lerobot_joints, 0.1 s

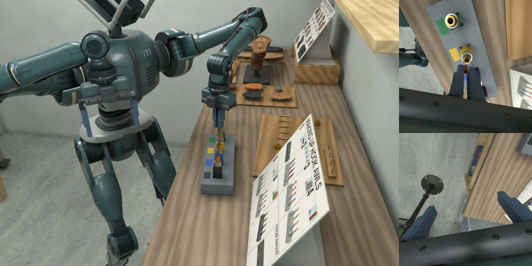R joints 115 50 -86 107 -75 103 -106, 428 -217 1115, 14 0 -99, 26 97 4, 110. L joints 123 45 -119 121 108 -75 -9, 376 174 972, 0 0 -100, 97 23 0, 7. Torso joints 358. Base. Camera 1251 -540 1565, -71 51 -48, 59 80 -2
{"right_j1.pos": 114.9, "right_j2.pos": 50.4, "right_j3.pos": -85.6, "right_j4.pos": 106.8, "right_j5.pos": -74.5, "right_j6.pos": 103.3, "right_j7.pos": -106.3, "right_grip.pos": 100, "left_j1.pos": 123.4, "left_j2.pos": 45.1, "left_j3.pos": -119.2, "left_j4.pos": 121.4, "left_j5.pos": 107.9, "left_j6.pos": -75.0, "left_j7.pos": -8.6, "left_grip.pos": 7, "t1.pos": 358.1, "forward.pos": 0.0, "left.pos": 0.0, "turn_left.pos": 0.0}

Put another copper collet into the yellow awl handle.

{"right_j1.pos": 114.9, "right_j2.pos": 50.5, "right_j3.pos": -85.6, "right_j4.pos": 106.9, "right_j5.pos": -74.5, "right_j6.pos": 103.3, "right_j7.pos": -106.3, "right_grip.pos": 100, "left_j1.pos": 123.1, "left_j2.pos": 45.1, "left_j3.pos": -119.4, "left_j4.pos": 121.5, "left_j5.pos": 107.6, "left_j6.pos": -74.7, "left_j7.pos": -8.5, "left_grip.pos": 0, "t1.pos": 358.2, "forward.pos": 0.1, "left.pos": 0.0, "turn_left.pos": 0.0}
